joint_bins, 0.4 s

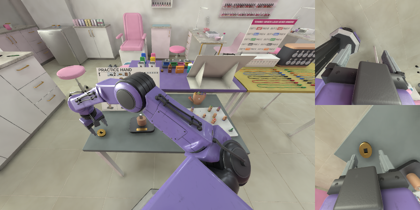R joints 121 -14 19 62 8 -70 33, 592 -33 52, -1 -1 -100, 24 -97 0, 65. L joints 122 113 80 132 34 148 -122, 298 440 158, 0 0 -100, 99 12 0, 94. Torso joints 630. Head -42 45. Camera 111 -54 588, 53 -47 -71, -67 -74 0

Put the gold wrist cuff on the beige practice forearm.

120 130 133 121 119 127 134 177 128 128 127 128 128 127 129 255 129 128 128
